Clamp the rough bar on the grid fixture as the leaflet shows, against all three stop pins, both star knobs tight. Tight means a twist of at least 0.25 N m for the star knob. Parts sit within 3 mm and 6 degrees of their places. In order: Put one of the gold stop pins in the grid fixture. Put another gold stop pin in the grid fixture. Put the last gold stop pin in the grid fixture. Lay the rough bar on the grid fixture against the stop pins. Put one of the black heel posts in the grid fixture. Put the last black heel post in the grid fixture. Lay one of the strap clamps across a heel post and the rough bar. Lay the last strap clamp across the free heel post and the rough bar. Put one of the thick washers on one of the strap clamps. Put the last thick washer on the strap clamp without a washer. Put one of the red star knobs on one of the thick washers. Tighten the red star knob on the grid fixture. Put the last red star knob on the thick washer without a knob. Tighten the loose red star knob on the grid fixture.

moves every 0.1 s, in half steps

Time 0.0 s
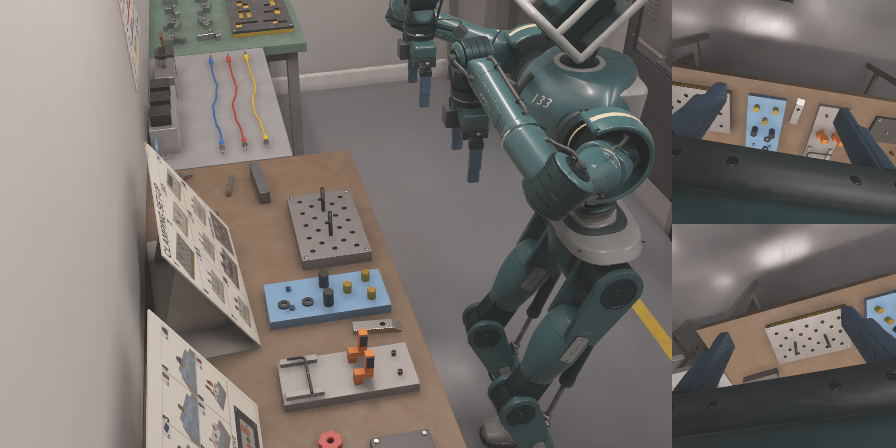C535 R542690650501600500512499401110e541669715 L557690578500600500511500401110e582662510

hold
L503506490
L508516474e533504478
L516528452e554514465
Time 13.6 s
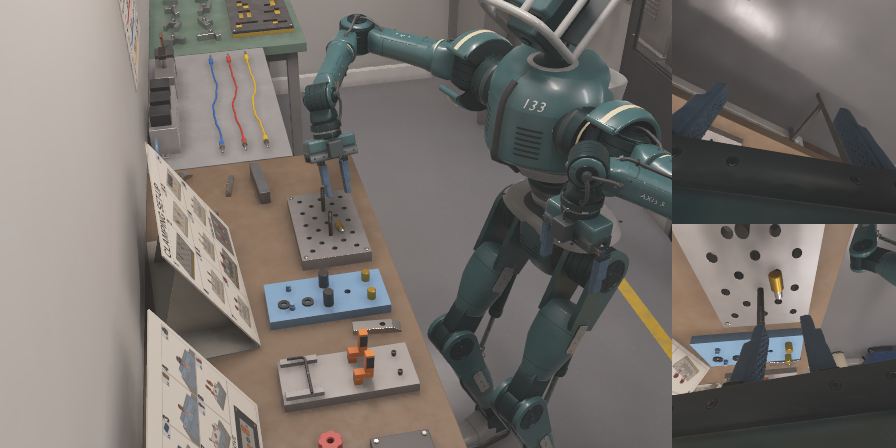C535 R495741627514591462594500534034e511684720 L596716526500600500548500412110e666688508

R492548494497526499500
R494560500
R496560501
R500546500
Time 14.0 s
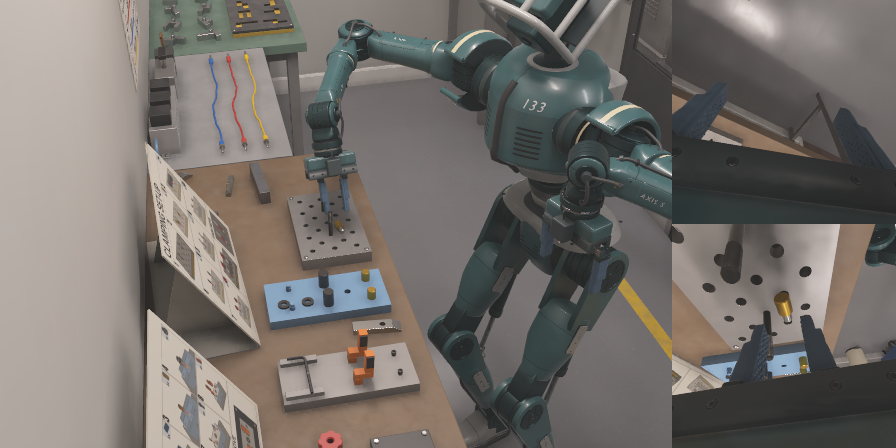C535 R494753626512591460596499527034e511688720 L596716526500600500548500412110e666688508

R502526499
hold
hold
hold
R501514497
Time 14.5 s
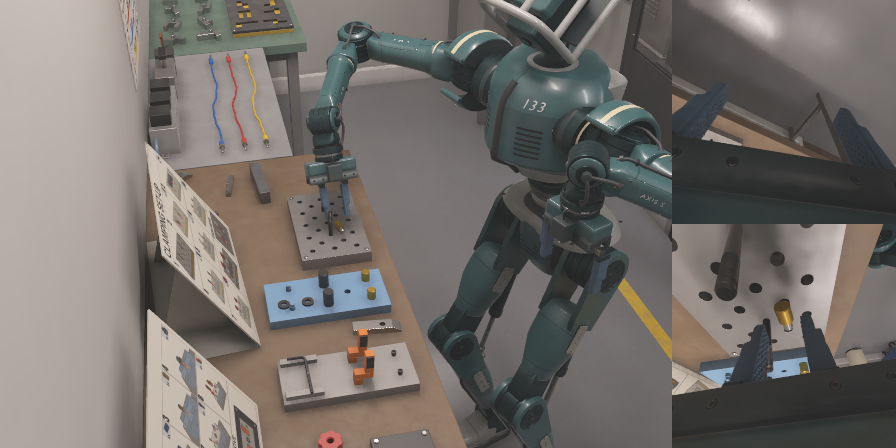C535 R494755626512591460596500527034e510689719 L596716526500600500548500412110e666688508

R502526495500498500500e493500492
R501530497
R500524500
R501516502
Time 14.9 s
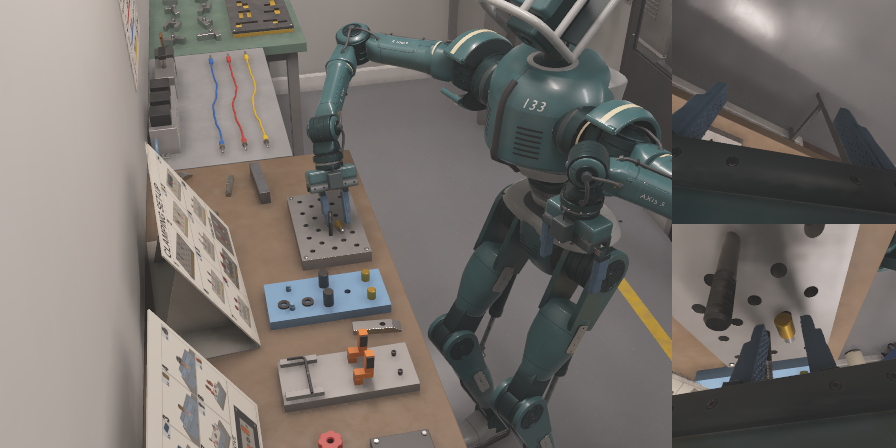C535 R495761626512591461596499528034e509690718 L596716526500600500548500412110e666687508

R500506500
hold
R500500500500500500474
hold
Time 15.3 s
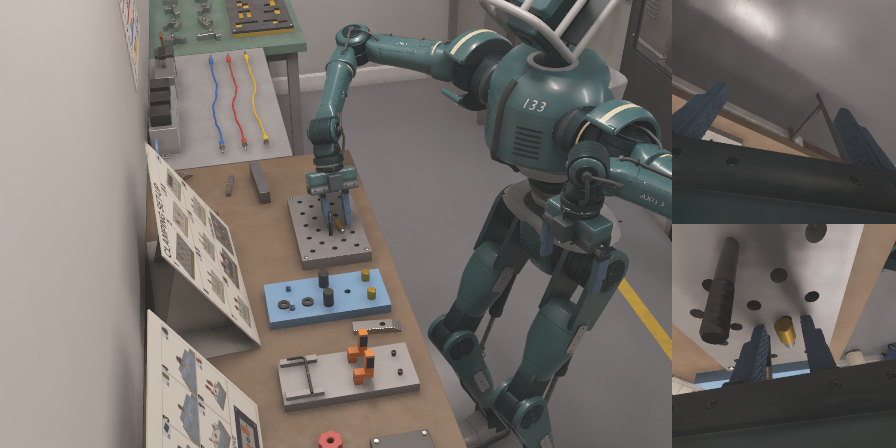C535 R495761626512591460596500528031e509690718 L596716526500600500548500412110e666687508

hold
hold
hold
hold
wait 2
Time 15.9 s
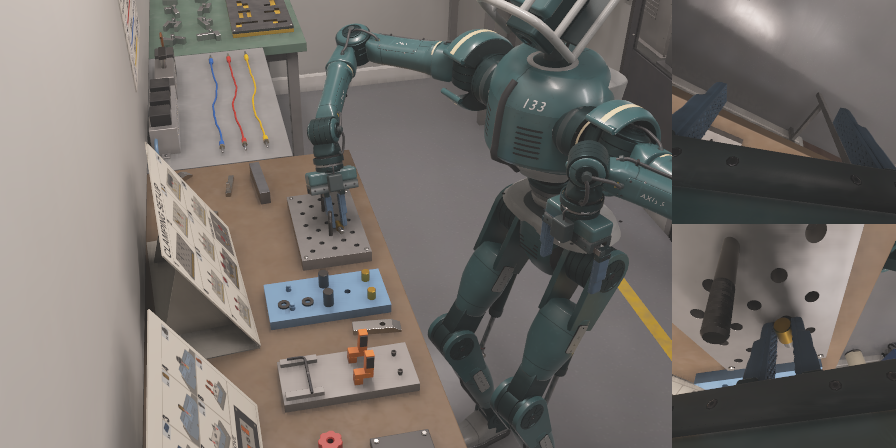C535 R494761626512591460596500528016e509690718 L596716526500600500548500412110e666687508

R500476500
R500450500
R499434498
R501430497
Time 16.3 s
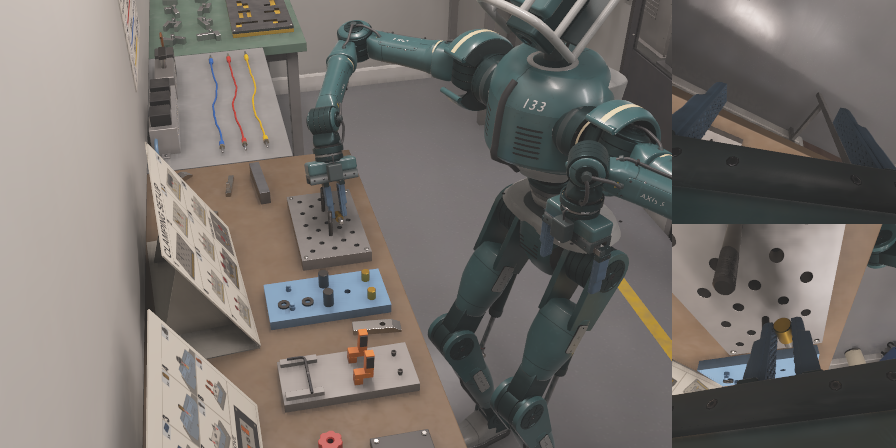C535 R494753626512591460596500528016e510688719 L596716526500600500548500412110e666687508

R501428497502498499500
R503432501505492502500
R501454510515478507500
R501476516527466510500
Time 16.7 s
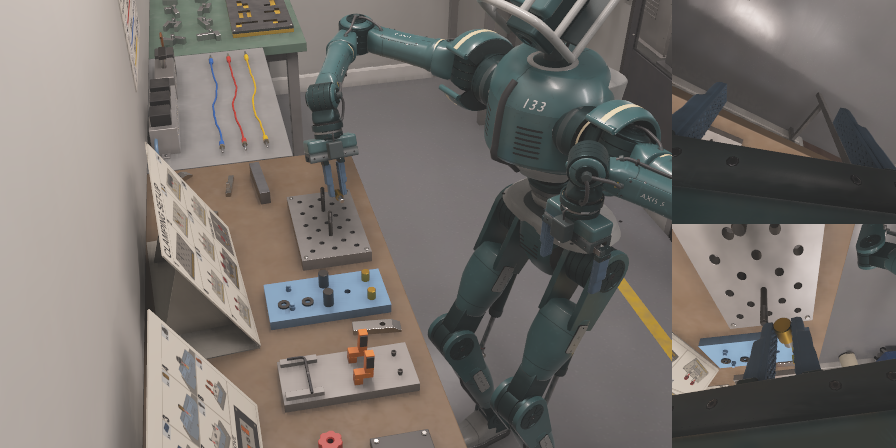C535 R495739626512593466594501535016e510683718 L596716526500600500548500412110e666687508

R501492521530458513500
R501498523529454516500e485478467
R502502525525452517500e489480474
R501502523519450519500e494486483
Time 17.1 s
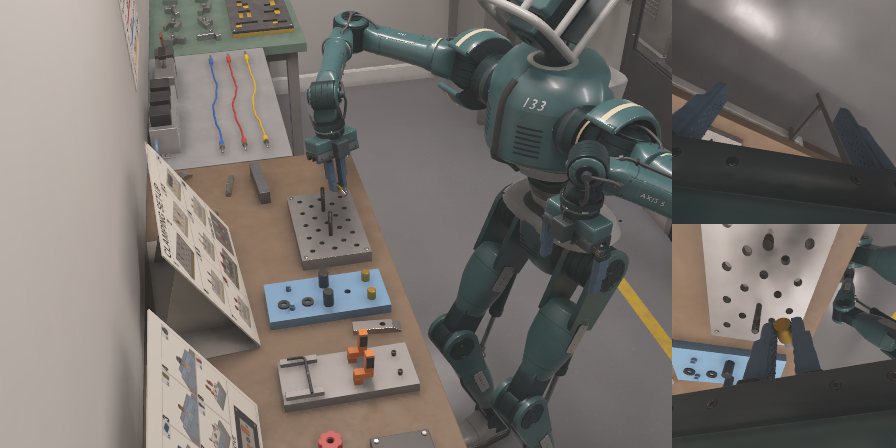C535 R495738631509599490577500563016e507679711 L596715526500600500548500412110e666687508

R503504520514448516500e497494492
R502504518511448513500e499496498
R502506518508446510500e501498504
R502506518504446505500e504498507
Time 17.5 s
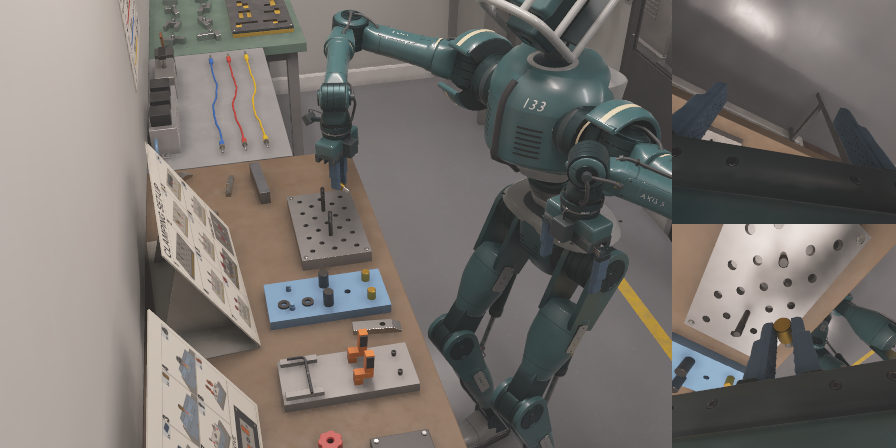C535 R496739634500600500547500588016e506678711 L596716526500600500548500412110e666687508

R504506518503446501500
R504508518500444500500
R504508518500444500500
R505510520500444500500
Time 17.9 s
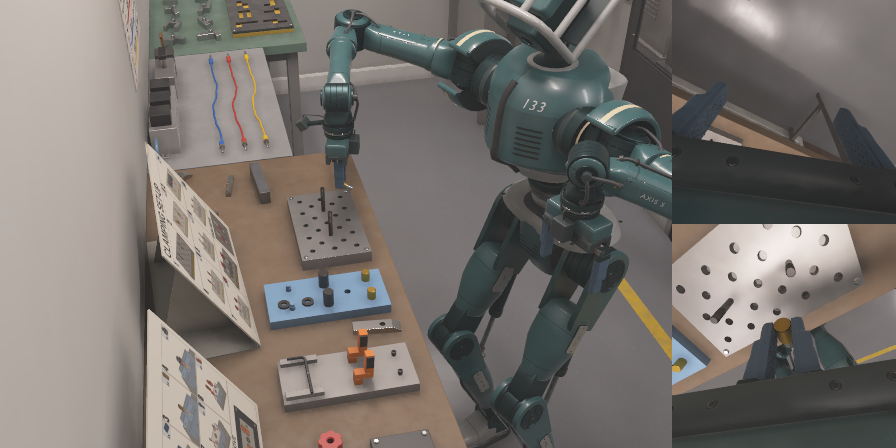C535 R498741638500600501508499600016e508679714 L596716526500600500548500412110e666688508

R505510520500444500500
R505510520500444500500
R504508518500444500500
R502508518499444503500
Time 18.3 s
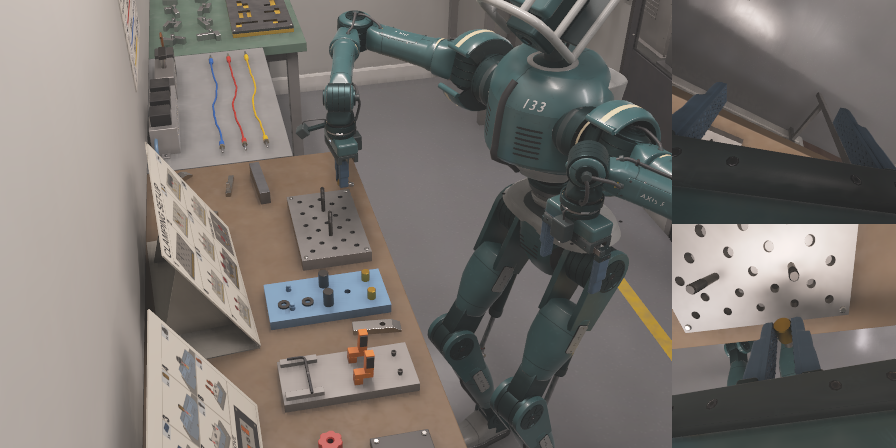C535 R500743642499600501467499594016e510681718 L596716526500600500548500412110e666688508

R501508516496446508500
R501508515492448513500
R499508511483452518500
R496510508476456523500
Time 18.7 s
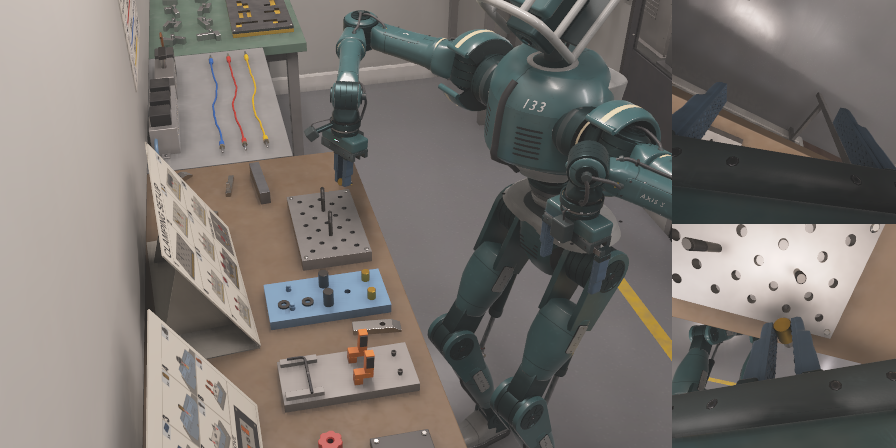C535 R500745645491599492434500575016e514684725 L596716526500600500548500412110e666688508

R497510503471460527500
R498508501469462526500
R500506500464466525500
R500506500460468524500
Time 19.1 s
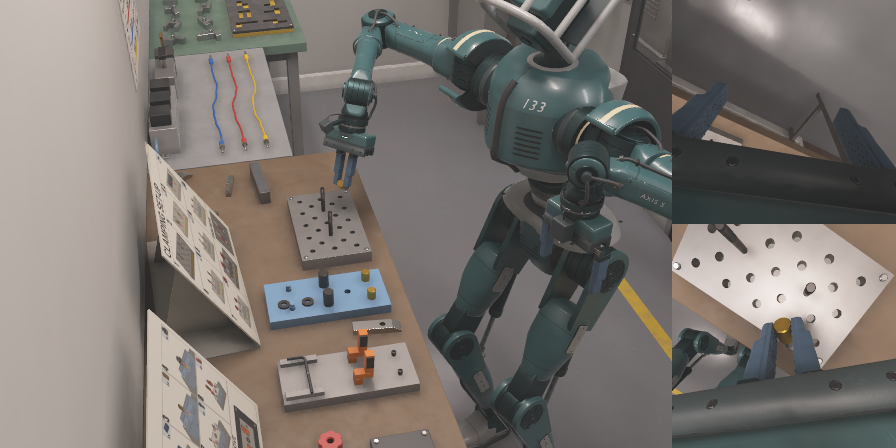C535 R500747646478591466416500554016e527688738 L596716526500600500548500412110e666688508

R500506500456470521500
R499504498456472519500
R501502497457476517500
R503504497459478516500e553506524
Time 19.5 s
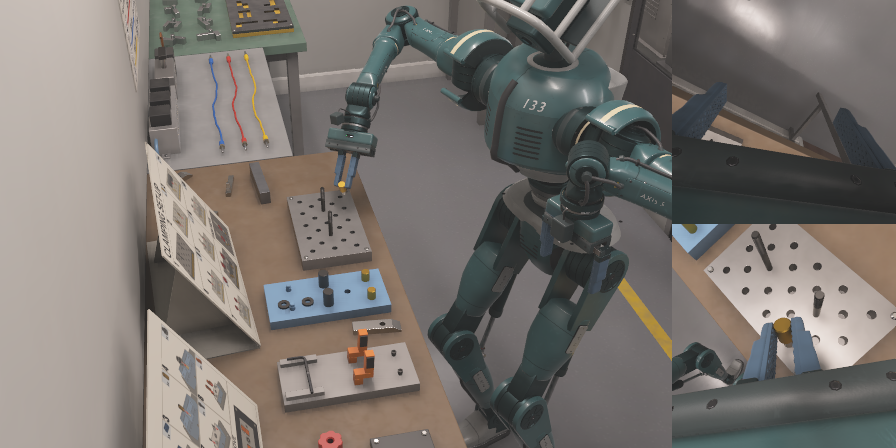C535 R501748646476572435406500535016e543691748 L596716526500600500548500412110e666688508

R501506497462482513500
R499506498467486509500
R500508500473488507500e519520506
R500508500473488509500e516532503
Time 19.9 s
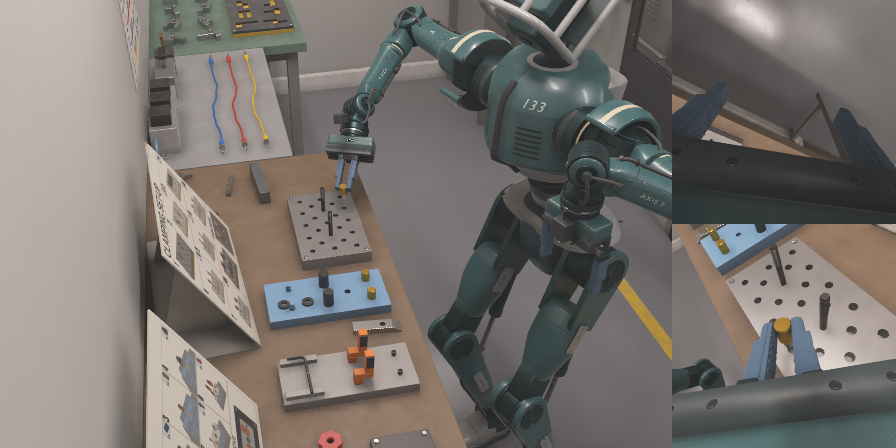C535 R501750646479552417403501525016e549693750 L596715526500600500548500412110e666687508

R500516500477490508500e506528500
R503528501487494505500
R502522499492496503500
hold
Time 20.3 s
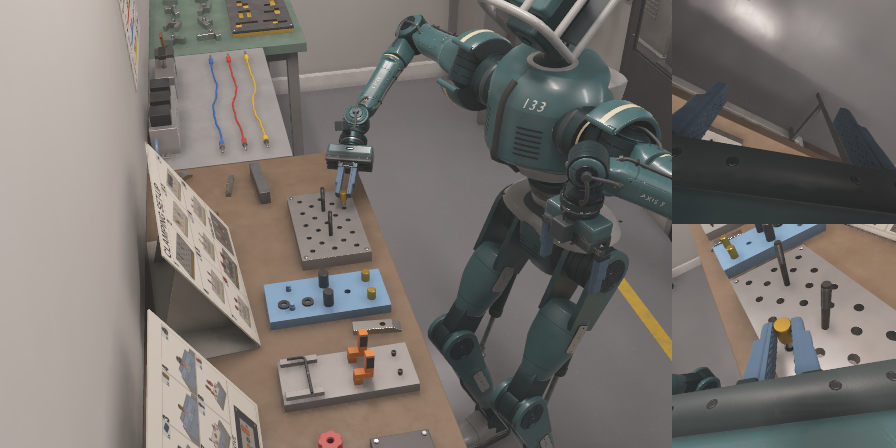C535 R501754646481542411402499520016e550699750 L596716526500600500548500412110e666687508

R500500500500500500500
hold
hold
R502504499
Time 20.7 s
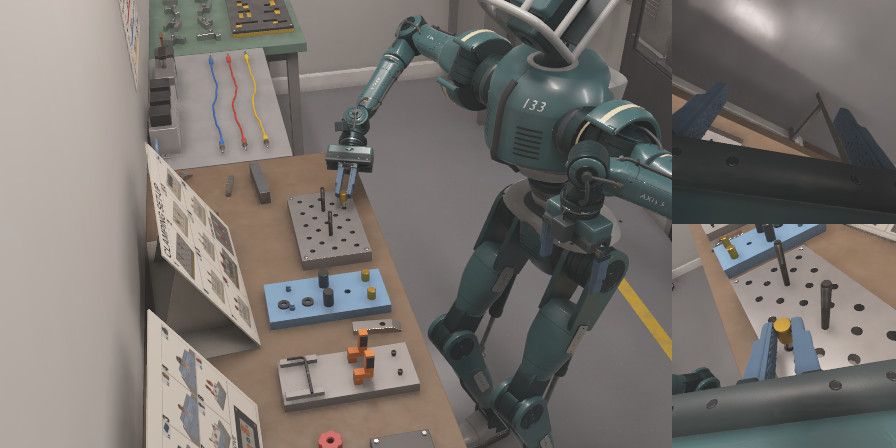C535 R501754646481542411402499520016e550699750 L596716526500600500548500412110e666687508

R502510499
R500512500
R500512500
R502516499
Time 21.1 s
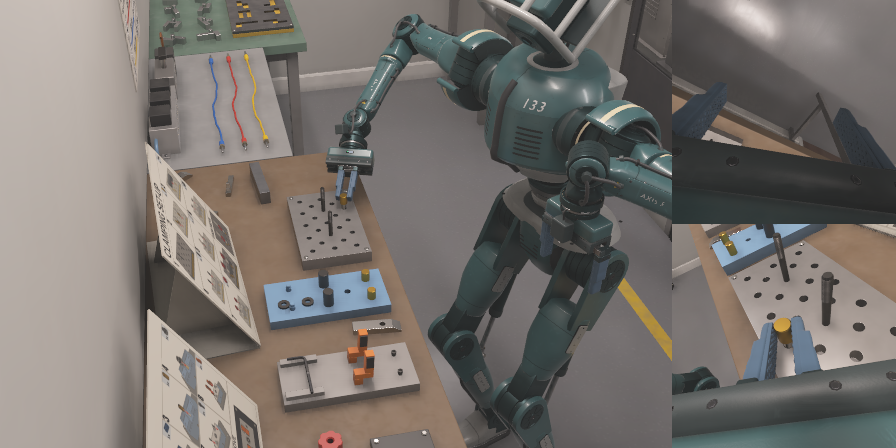C535 R501756646481542411402499520016e547697749 L596716526500600500548500412110e666687508

R502520499
R500518500
R500512500
R500506500
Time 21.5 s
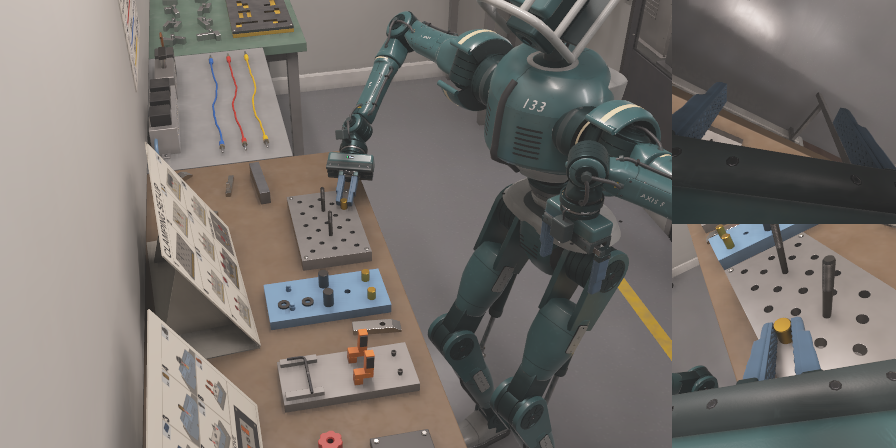C535 R501760646481542411402499520016e543695748 L596716526500600500548500412110e666687508

hold
hold
R501502502500500500515
R501502502500500500510
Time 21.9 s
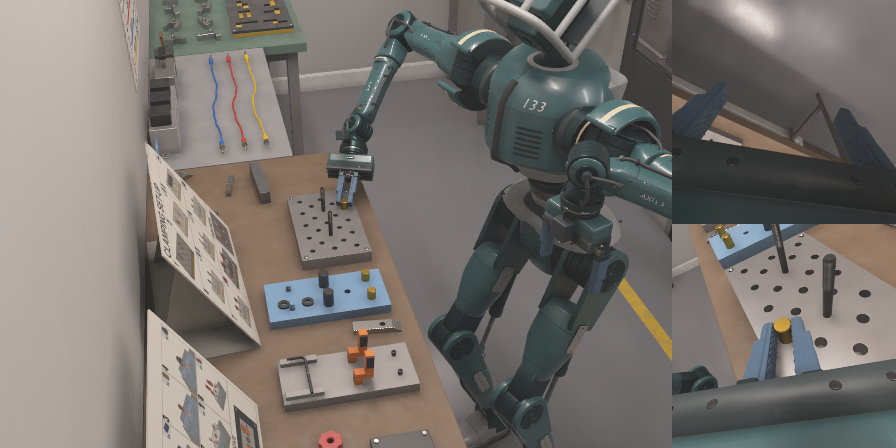C535 R501760646481541411402499520020e543695748 L596716526500600500548500412110e666687508

hold
hold
hold
hold
R499478498
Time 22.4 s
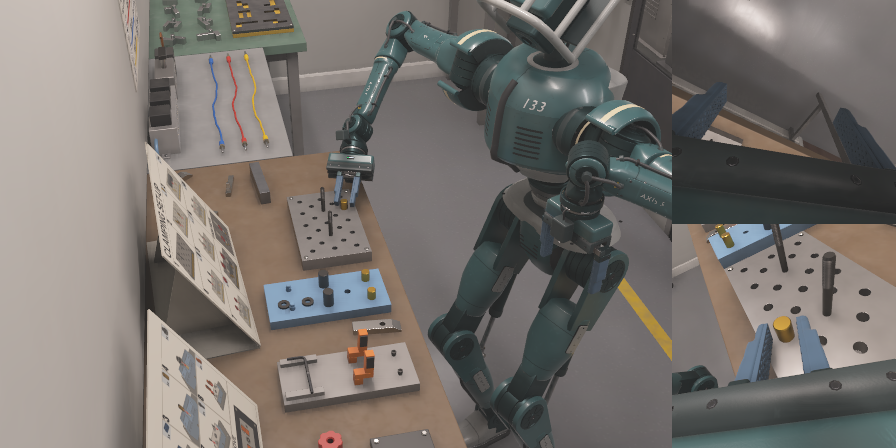C535 R501760646481541411402499520026e543695748 L596716526500600500548500412110e666687508

R499454498
R502442499
R502438499502500499507
R501438502508498497500
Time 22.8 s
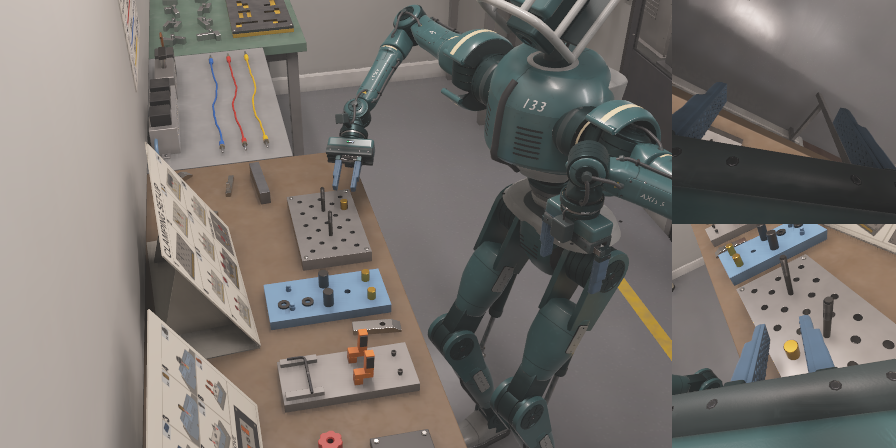C535 R502747646482543411402499520033e548692750 L596716526500600500548500412110e666687508

R501446502516498497500
R501462502526500495500
R501476502532500493500
R499482504537500492500
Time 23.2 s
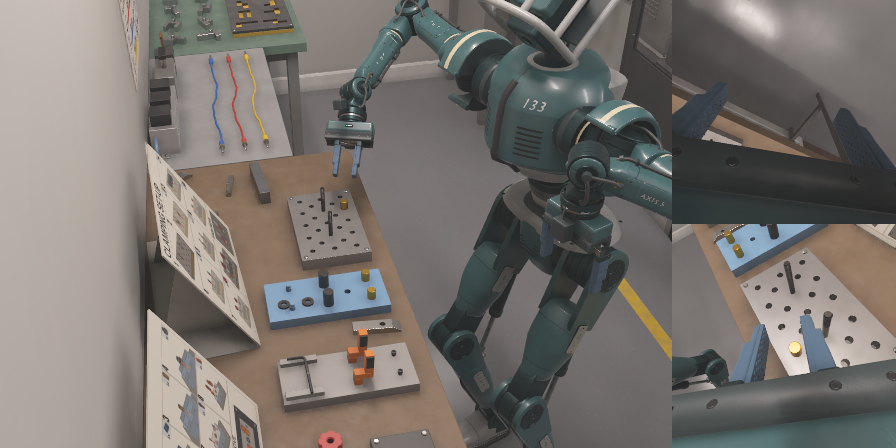C535 R502740647485560421402500519033e549685750 L596716526500600500548500412110e666687508

R500482506544500491500
R499482511550502491500
R498480513550502491500
R498476513550502491500
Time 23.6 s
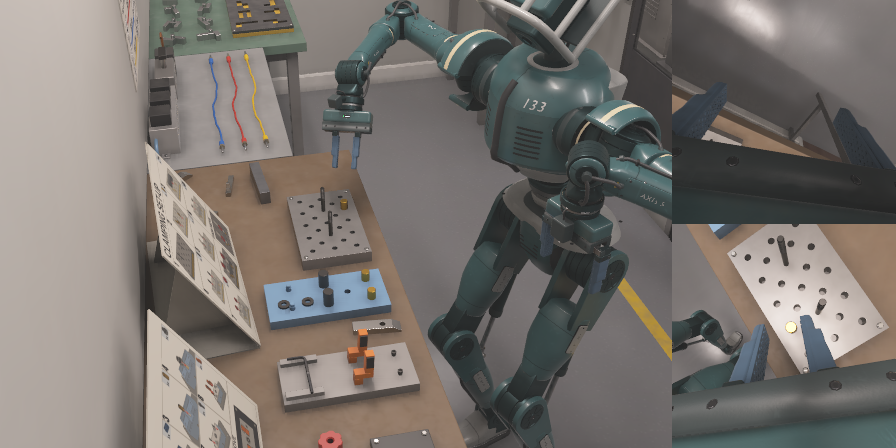C535 R502736649489584447402500519033e540686747 L596716526500600500548500412110e666687508

R501476515552500491500
R501474515552500491500
R501474515552500491500
R502476512547500490500
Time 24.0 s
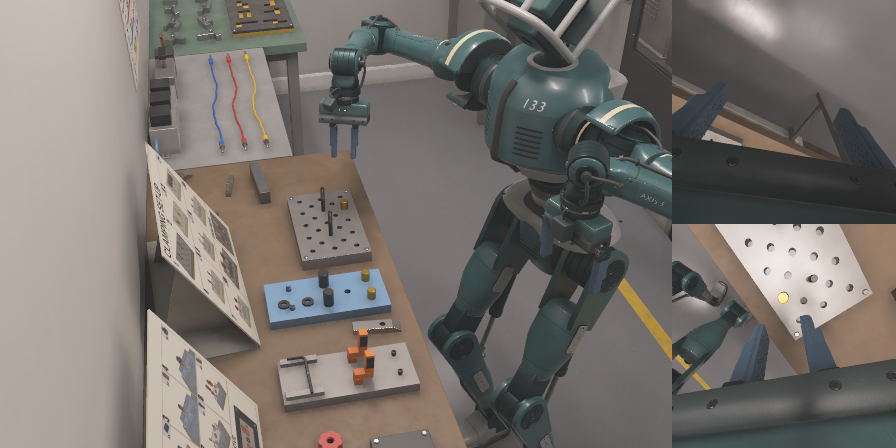C535 R502730652495598481402499519033e524691735 L596716526500600500548500412110e666687508

R503480509541500490500
R504484505532500493500
R503492503
hold
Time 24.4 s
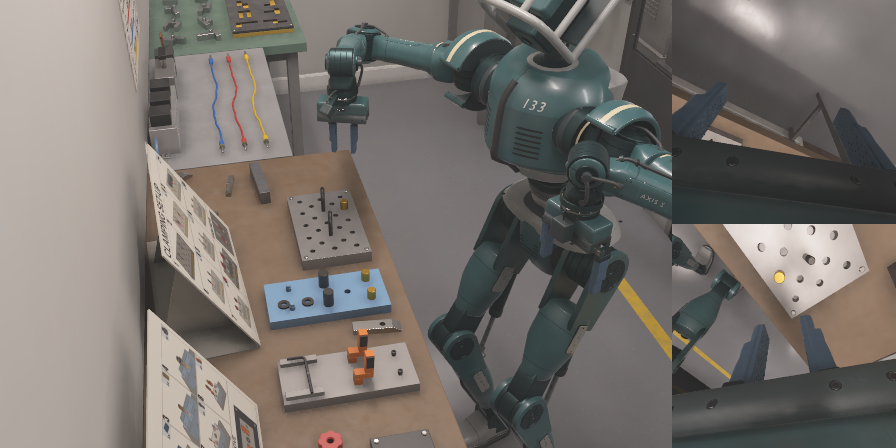C535 R502727653499600499402499519033e514693725 L596716526500600500548500412110e666687508

hold
hold
R499500498
R499500492499498498500
R499502477499496496500
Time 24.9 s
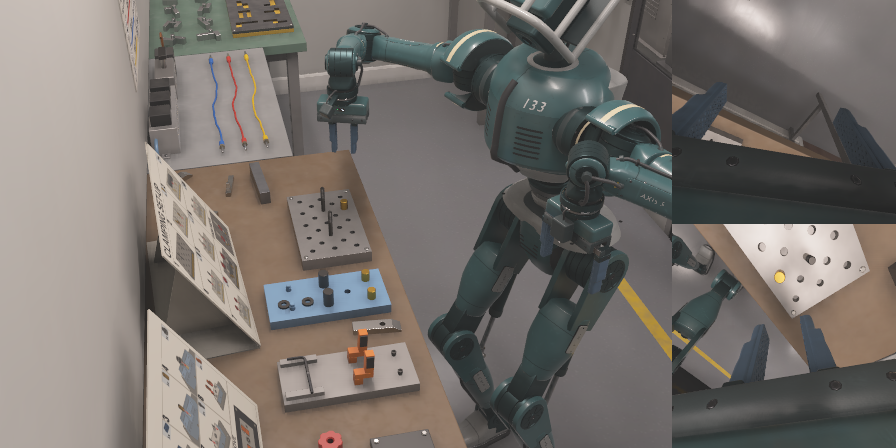C535 R502727653499600499402500519033e514693725 L596716526500600500548500412110e666687508

R498504458496494495500
R498504439494492494500e471496453
R500502424494490494500e465490442
R503502410496488493500e461486429
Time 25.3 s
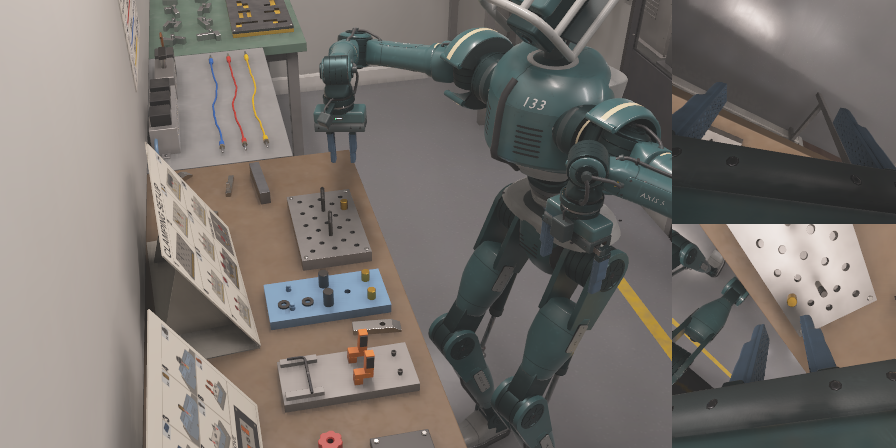C535 R502728641504600495401505513033e508692715 L596716526500600500548500412110e666687508

R508502398496486493500e461486416
R511500391496486493500e464478407
R515502389496486495500e473474402
R519502388499486498500e479470395
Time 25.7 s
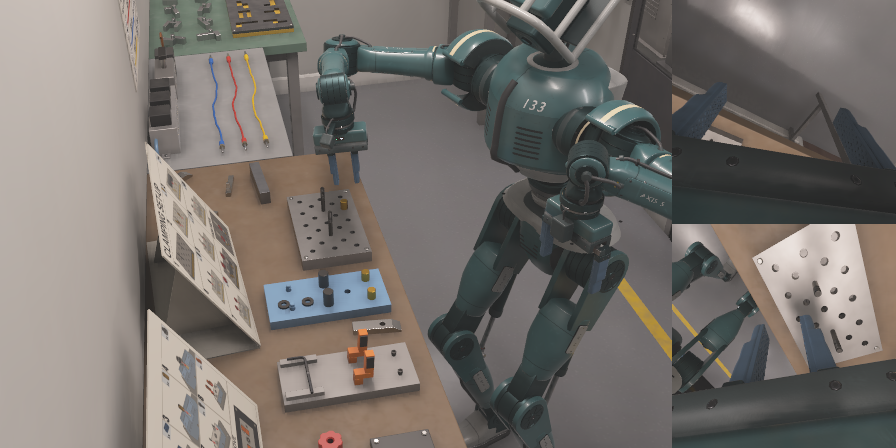C535 R504728619510599494401510503033e500688695 L596715526500600500548500412110e666687508

R522504391501486502500e488460396
R522504397502488506500e497456399
R521502406503490508500e505460403
R520502417503492508500e512460411
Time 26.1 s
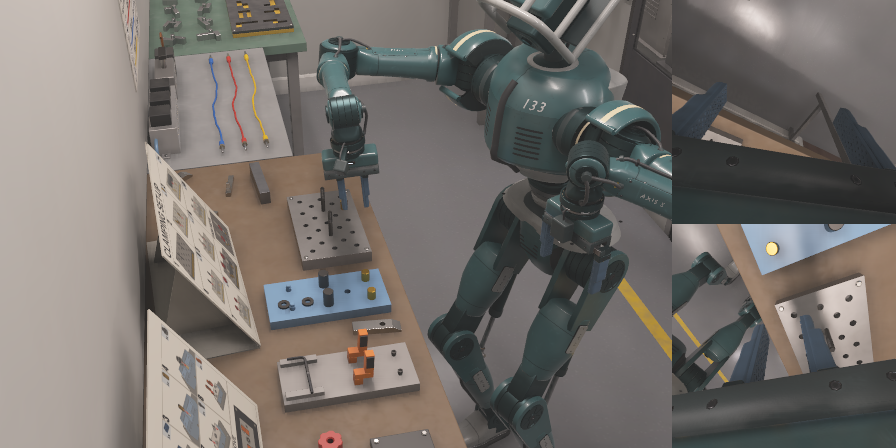C535 R508729597507600497400507494033e499680673 L596715526500600500548500412110e666687508

R519502430503494509500e517462425
R514502442501494510500e517470439
R510502456501496508500e516478452
R507500470500498506500e512484466
